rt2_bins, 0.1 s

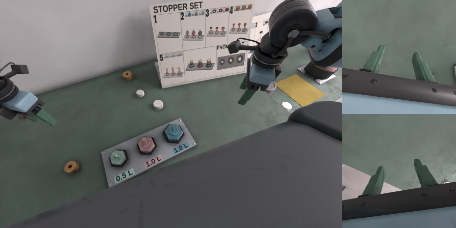R 377 -349 119, 0 0 -100, 78 -63 0, 60. L 525 288 79, 0 0 -100, -55 -84 0, 57. Base. Camera 175 -24 457, 51 -18 -84, -34 -94 0

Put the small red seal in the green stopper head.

0 128 128 128 128 128 128 116 140 141 127 128 129 128 123 128 128 128
